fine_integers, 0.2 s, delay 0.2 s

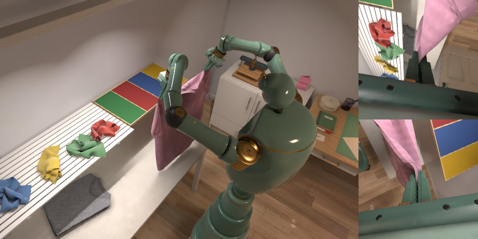R 514 -176 1470, 38 18 -91, 92 -3 38, 3. L 515 201 1474, 20 29 -94, -98 2 -20, 2. Base. Camera -148 933 2302, 42 -57 -70, -75 -65 8
51351,-17598,147034,20683,20843,6128,274,51548,20095,147354,-19792,19703,902,242,0,0,0

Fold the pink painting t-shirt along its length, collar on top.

51328,-17615,147053,20687,20836,6126,442,51528,20086,147378,-19777,19713,899,48,-11,24,7
